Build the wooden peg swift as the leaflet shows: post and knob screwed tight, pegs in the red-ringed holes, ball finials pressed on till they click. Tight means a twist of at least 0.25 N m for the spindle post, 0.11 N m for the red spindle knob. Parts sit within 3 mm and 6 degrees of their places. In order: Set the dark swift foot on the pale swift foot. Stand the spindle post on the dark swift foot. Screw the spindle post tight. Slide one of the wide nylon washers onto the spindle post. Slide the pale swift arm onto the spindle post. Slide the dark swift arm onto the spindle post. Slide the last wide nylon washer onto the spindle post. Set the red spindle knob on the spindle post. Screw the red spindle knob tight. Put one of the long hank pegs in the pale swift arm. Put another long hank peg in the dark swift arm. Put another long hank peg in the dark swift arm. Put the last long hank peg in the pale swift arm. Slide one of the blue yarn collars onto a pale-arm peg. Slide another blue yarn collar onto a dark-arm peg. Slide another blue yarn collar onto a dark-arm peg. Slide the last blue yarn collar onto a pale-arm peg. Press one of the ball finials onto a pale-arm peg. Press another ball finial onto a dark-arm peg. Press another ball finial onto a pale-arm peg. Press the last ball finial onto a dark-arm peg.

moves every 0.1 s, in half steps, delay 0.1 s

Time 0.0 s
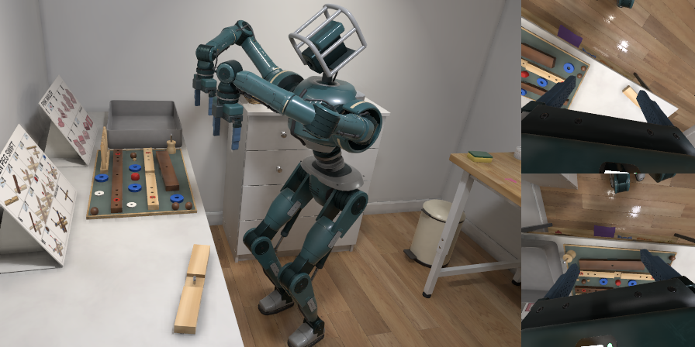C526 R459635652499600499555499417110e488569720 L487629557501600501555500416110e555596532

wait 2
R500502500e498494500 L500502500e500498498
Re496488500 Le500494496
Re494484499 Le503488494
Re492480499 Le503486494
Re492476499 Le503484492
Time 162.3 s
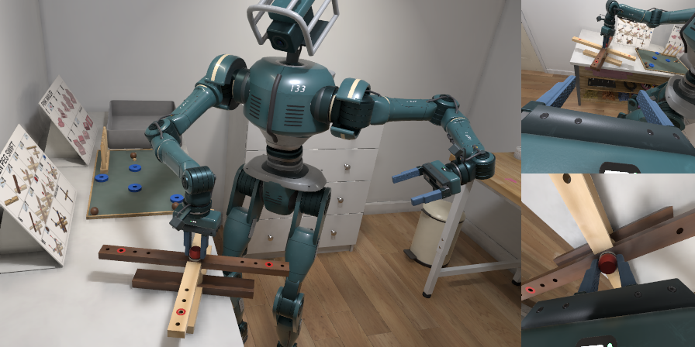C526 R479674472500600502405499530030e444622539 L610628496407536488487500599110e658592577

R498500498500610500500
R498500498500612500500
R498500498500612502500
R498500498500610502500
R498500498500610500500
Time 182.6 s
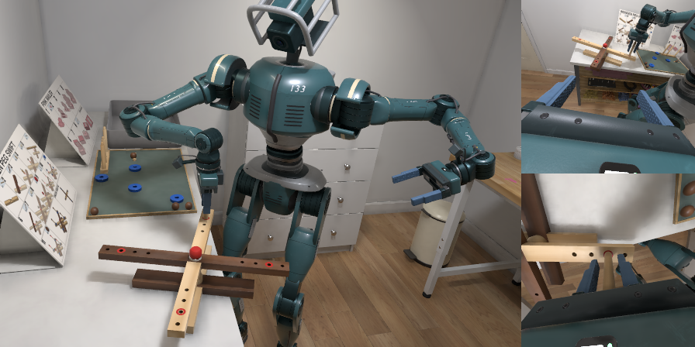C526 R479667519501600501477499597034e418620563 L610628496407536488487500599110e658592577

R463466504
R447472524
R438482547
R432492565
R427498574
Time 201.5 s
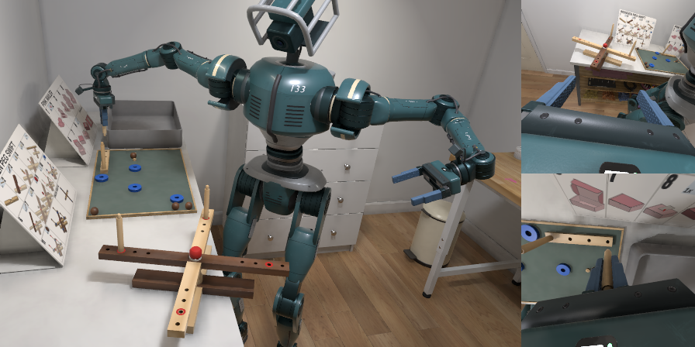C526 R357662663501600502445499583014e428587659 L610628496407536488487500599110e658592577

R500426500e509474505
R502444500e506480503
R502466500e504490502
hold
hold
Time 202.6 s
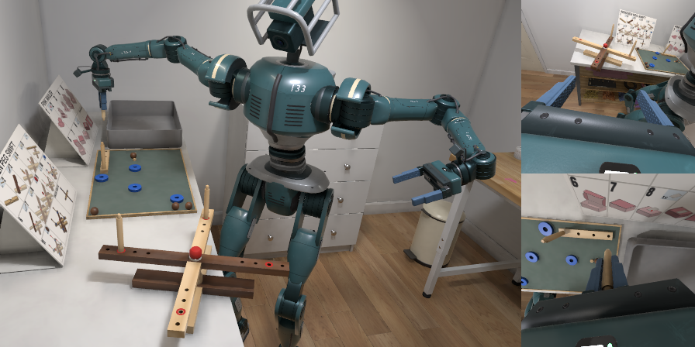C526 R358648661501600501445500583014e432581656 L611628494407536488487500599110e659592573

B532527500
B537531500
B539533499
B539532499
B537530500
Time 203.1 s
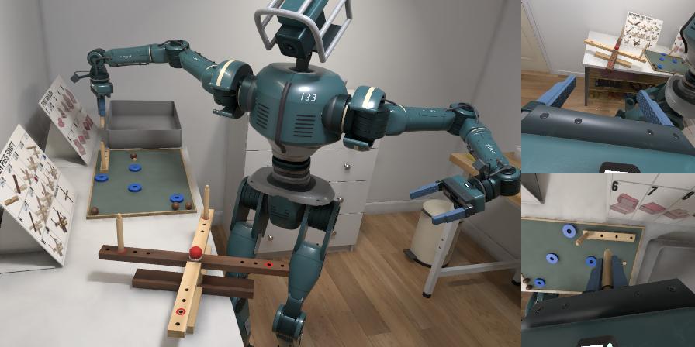C526 R365647637501600501445499584014e439581631 L617628469407536488487500599110e666592548

B532526500
B525521500
B517514500
B508506500
hold
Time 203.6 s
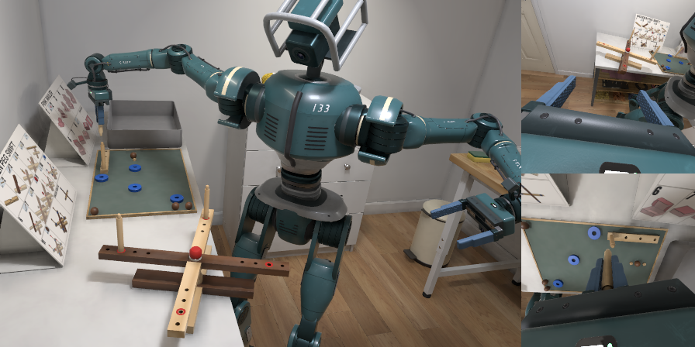C526 R369647620501600502445499584014e443581617 L622628451407536488487500599110e670592533

hold
hold
hold
hold
hold
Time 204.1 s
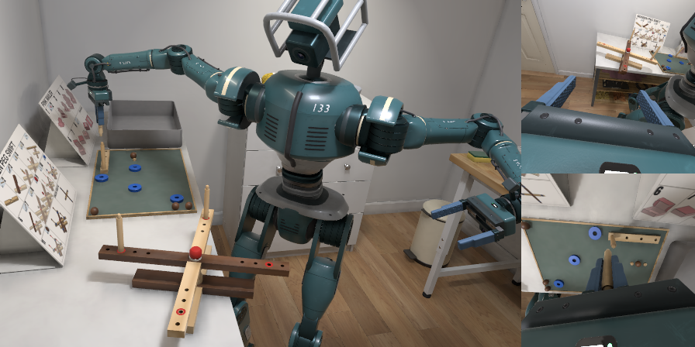C526 R369647620501600501445499584014e443581617 L622628452407536488487500599110e670592533

R516500480
R535500456
R554500436
R563500423
R568498415e540480521
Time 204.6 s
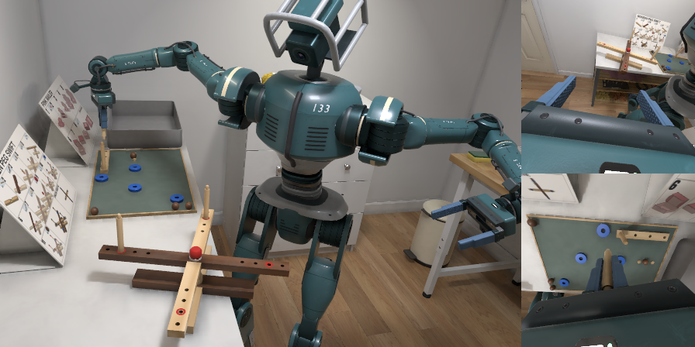C526 R376647611500600502445499584014e449577620 L622628451407536488487500599110e670592533

R568496413e532486516
R567498411
R567502411
R565502409
R565500411e498492496
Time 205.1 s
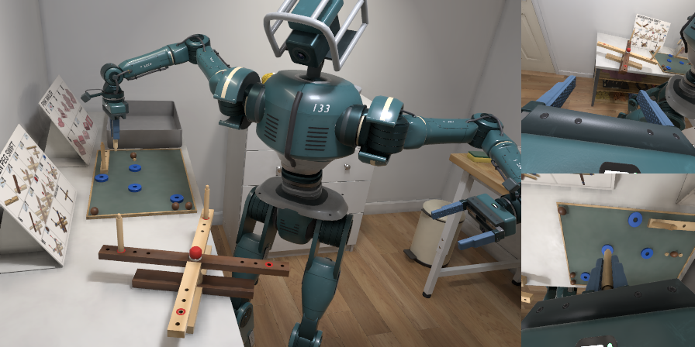C526 R396647585500600502445499583014e457571623 L622628451407536488487500599110e670592533

R565500411e493496495
R567500411e485498490
R569500411e479496488
R569498411e470502482
R568498415e462508478
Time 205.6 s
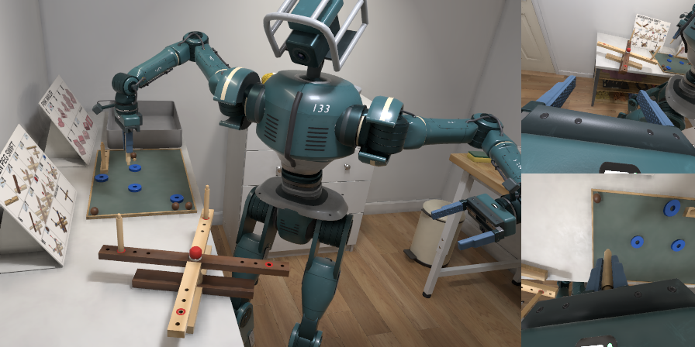C526 R414647560500600502445499584014e452570620 L622628451407536488487500599110e670592533

R570500417e455514473
R570502415
R571502411
R569500411
R566500413
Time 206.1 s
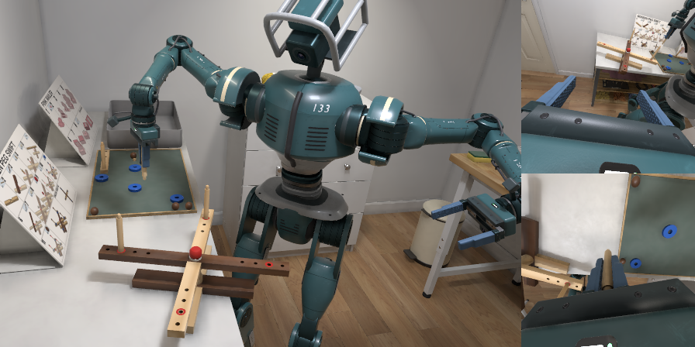C526 R431647539501600502445499583014e440574612 L622628452407536488487500599110e670592533

R564500413
R565502411
R568502413
R570502415
R576500420e470574356
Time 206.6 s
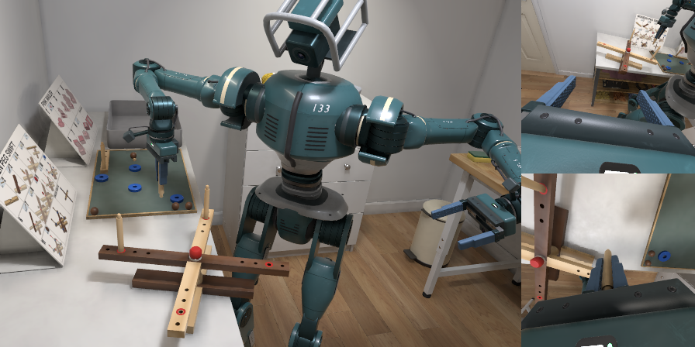C526 R451647513501600502445499583014e417597577 L621628451407536488487500599110e670592533

R585500427
R594498438
R599498447
R602500449e530518359
R604504452e535488367
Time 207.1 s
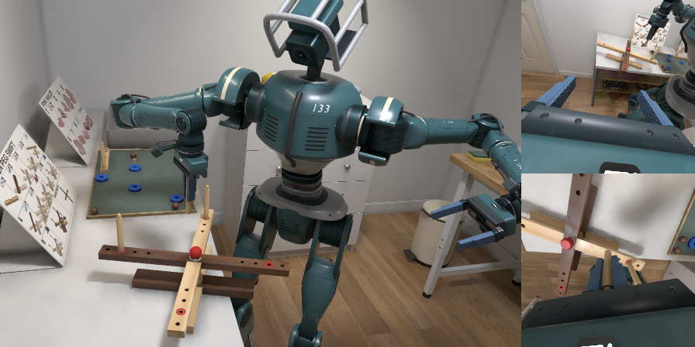C526 R473647497501600502445499584014e417610544 L621628451407536488487500599110e670592533

R604508454e545478374
R602510453e553482385
R598512453e566498397
R598516453e575512408
R598518453e582514417
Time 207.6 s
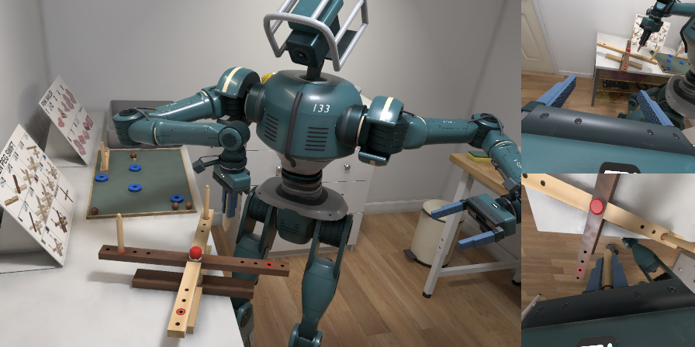C526 R503650482500600502445499584014e435607505 L622628451407536488487500599110e670592533

R596518455
R588522456
R577526461
R549534473
R519540488
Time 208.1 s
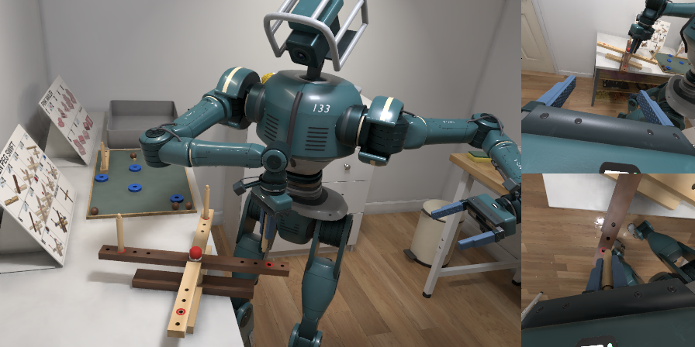C526 R526656471500600502445499584014e455611491 L622628451407536488487500599110e670592533

R502528496
R498510498
hold
hold
R499504506
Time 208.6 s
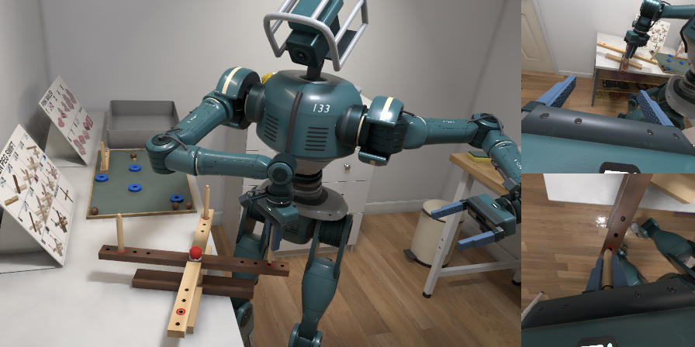C526 R527661470501600501445499584014e455613492 L622628451407536488487500599110e670592533

R499508510
hold
R500502502
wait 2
R502502500
R502506500
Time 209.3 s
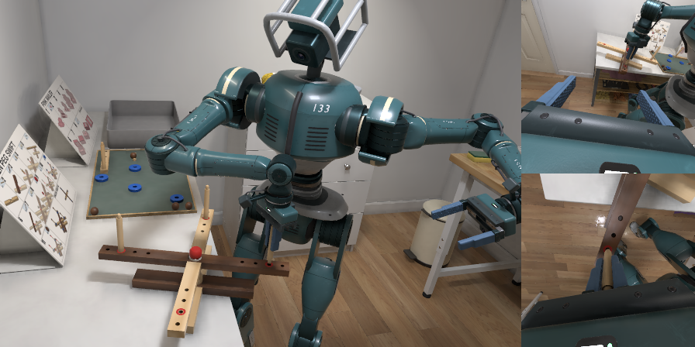C526 R527662471501600501445499584014e455614492 L622628451407536488487500599110e670592533

R500510500
R500514500
R500520500
R500522500
hold
